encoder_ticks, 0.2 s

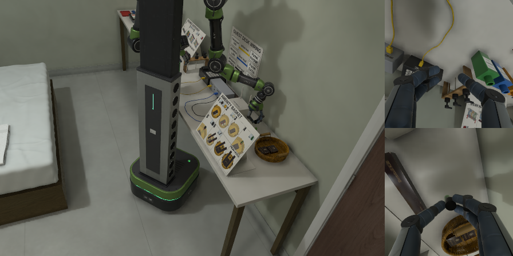R joints 78 3 77 -14 -108 -21, 132 -580 85, 4 -17 -98, 54 -82 16, 13, tips 0 -14 145, 12 15 146, -12 16 147. L joints -31 -18 108 -44 -85 -57, 409 129 173, 41 -11 -91, 18 98 -4, 34, tips 0 26 145, 12 -25 146, -12 -25 147. Torso joints 843. Base. Camera -1458 -892 1208, 71 34 -62, 48 -87 8
2936,2080,2929,1891,822,1807,13,0,-14,145,12,15,146,-12,16,147,1692,1842,3276,1549,1081,1394,34,0,26,145,12,-25,146,-12,-25,147,843,0,0,2048

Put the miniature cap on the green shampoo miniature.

2920,2084,2925,1763,870,1599,0,0,-10,144,12,12,145,-12,13,146,1692,1842,3276,1549,1081,1394,34,0,27,145,12,-26,146,-12,-25,147,843,0,0,2048
